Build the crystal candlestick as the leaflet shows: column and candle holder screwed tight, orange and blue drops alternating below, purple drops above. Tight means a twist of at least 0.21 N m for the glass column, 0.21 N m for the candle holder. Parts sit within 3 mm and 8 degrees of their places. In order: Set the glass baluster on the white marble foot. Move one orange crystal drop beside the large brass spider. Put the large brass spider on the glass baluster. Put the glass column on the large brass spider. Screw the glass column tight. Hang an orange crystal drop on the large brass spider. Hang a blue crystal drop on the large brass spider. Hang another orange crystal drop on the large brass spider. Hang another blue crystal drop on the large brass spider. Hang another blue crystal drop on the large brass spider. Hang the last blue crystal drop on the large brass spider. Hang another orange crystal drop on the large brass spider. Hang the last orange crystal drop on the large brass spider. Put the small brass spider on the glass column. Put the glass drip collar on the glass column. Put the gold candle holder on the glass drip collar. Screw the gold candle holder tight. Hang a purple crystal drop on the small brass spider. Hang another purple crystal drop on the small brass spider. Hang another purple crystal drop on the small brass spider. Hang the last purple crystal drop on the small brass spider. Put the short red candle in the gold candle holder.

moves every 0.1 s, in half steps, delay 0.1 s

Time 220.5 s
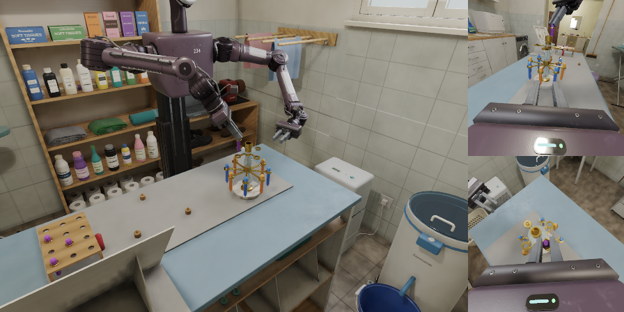C530 R507611477560580500500500400014e391542484 L549639527440516421420500560025e559574638

R493516495501500504500
R493526497
R494530499
R496538499
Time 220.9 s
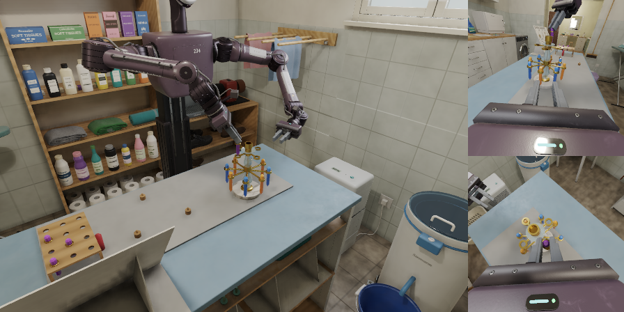C530 R506615476558581501500501400014e392543484 L549639527440516421420500560025e559574638

R496544499
R498540500e514514497
R496530501e510510498
R497518503e508508498
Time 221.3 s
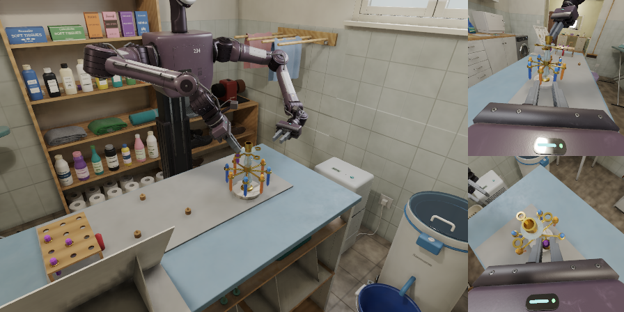C530 R506624476558581501500501400014e393547483 L549639527440516421420500560025e559574638

R497510503500500500514e504502499
R496504501500500500511e504502499
R496500501
hold
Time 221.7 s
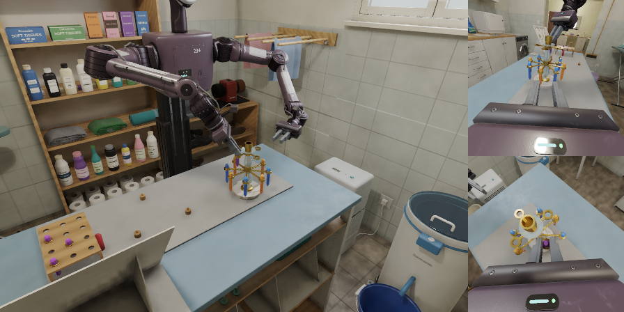C530 R506627476558581501500501400014e393548483 L549639527440516421420500560025e559574638

hold
hold
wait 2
R490486500
R481472498
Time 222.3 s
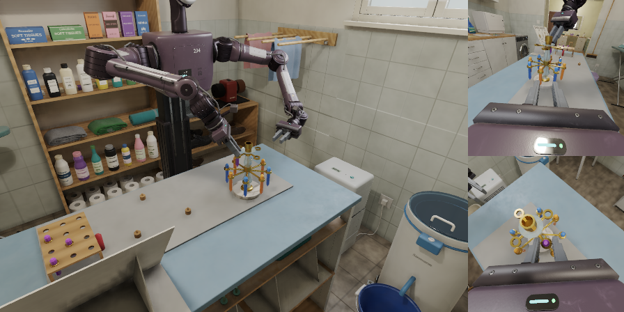C530 R506627476558581501500501400025e393548483 L549639527440516421420500560025e559574638

R469454489502506502500
R452446476505514505500
R424468454506522509500e453488509
R403498432509528512500e447496510
